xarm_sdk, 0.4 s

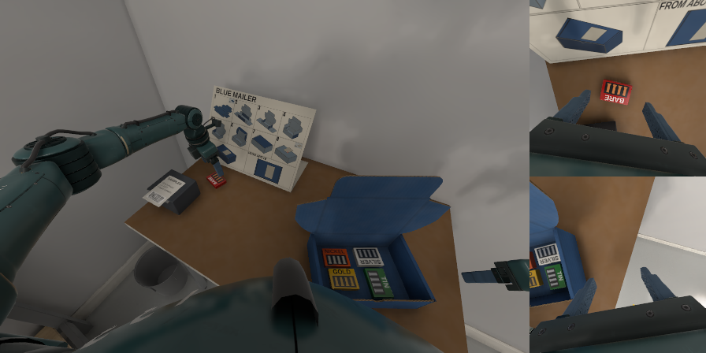R 301 -457 121, 27 3 -96, 10 -99 0, 78. L 621 252 85, 12 -11 -99, -67 -74 0, 92. Base. Camera 109 8 574, 70 7 -71, 10 -99 0
right.set_servo_cartesian([300.8, -456.7, 120.7, 179.9, -15.6, 6.0])
right.set_gripper_position(602)
left.set_servo_cartesian([620.8, 252.4, 84.9, 179.8, -9.5, -42.2])
left.set_gripper_position(710)
base.move(0.0, 0.0, 0.0)

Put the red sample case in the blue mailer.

right.set_servo_cartesian([301.3, -456.6, 120.6, 179.9, -15.6, 6.0])
left.set_servo_cartesian([621.2, 252.8, 20.7, 180.1, -9.8, -42.2])
left.set_gripper_position(478)
base.move(0.0, 0.1, 0.0)
